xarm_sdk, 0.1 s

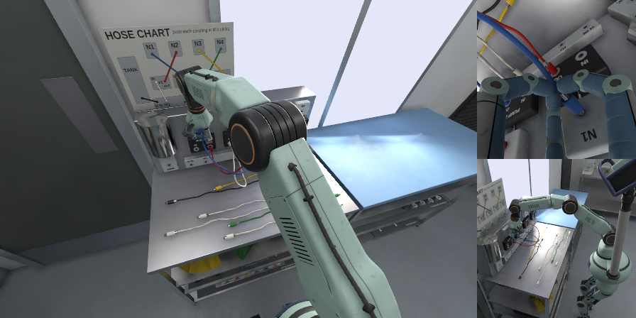R 655 176 235, 20 -2 -98, 90 41 17, 4, tips 0 -12 132, 12 2 132, -5 -1 132. Base. Head -15 45. Camera 49 189 696, 68 -18 -71, -26 -97 0
arm.set_servo_cartesian([654.6, 176.5, 235.0, 170.1, 5.9, 113.6])
arm.set_gripper_position(22)
arm.move_thumb(0.0, -11.6, 132.0)
arm.move_index(12.3, 2.4, 132.2)
arm.move_middle(-5.0, -1.3, 132.0)
base.move(0.0, 0.0, 0.0)
head.move(-15.0, 44.9)

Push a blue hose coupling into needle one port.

arm.set_servo_cartesian([657.1, 176.0, 237.1, 167.9, 7.1, 114.8])
arm.set_gripper_position(0)
arm.move_thumb(0.0, -6.4, 128.3)
arm.move_index(1.3, 0.3, 126.4)
arm.move_middle(3.4, -2.2, 126.4)
base.move(0.1, 0.0, 0.0)
head.move(-15.1, 44.9)
